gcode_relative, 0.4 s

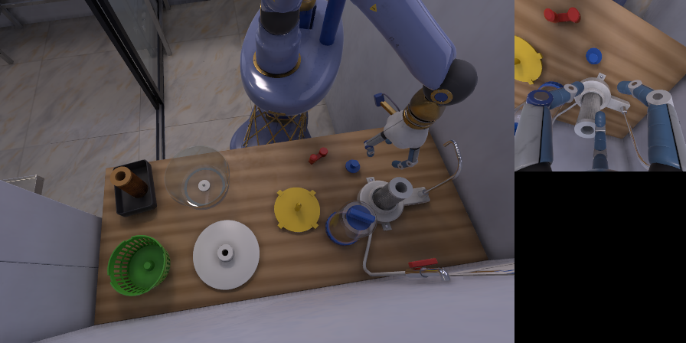R 370 345 160, 1 0 -100, -28 96 0, 57, tips 0 -36 147, 32 19 147, -32 18 146. Base. Camera 734 111 772, -36 -11 -93, -23 97 -3

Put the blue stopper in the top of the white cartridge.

G91 G1 X-10.9 Y-33.1 Z-72.6 A0.0 B0.1 C-0.5 S38.0
M100 (thumb) 0.0 9.8 -1.7
M100 (index) -10.9 -5.9 -2.6
M100 (middle) 10.8 -6.1 -2.6
